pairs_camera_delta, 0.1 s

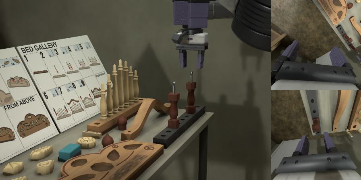R 186 -85 1390, 1 98 22, -91 -8 41, 46. L 116 -148 898, 1 98 22, -19 -22 96, 94. Base. Camera 419, -1 -98 -22

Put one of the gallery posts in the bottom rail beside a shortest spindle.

R: position x=-1 y=+18 z=+4
